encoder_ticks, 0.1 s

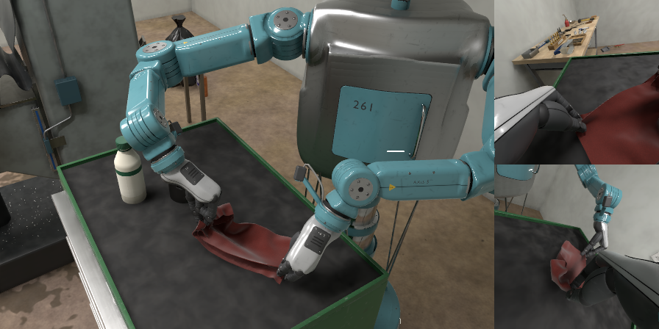R joints 64 69 -59 95 110 -70 -56, 451 -329 58, 0 0 -100, 27 96 0, 0, tips 14 37 125, 17 51 126, 6 45 63. L joints 77 -1 -84 73 52 -60 80, 504 -158 16, -22 -39 -89, -97 14 18, 0, tips 15 -42 126, 16 -54 126, 6 -45 63. Torso joints 361. Camera 1059 -100 687, -78 -18 -61, -23 97 0
2774,2837,1378,3128,3299,1247,1408,0,14,37,125,17,51,126,6,45,63,2925,2032,1091,2874,2644,1360,2956,0,15,-42,126,16,-54,126,6,-45,63,361

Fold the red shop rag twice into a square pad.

2774,2838,1378,3129,3299,1247,1408,0,16,52,120,19,38,121,6,45,63,2944,2025,1064,2862,2665,1379,2967,0,16,-58,121,18,-40,121,6,-45,63,361
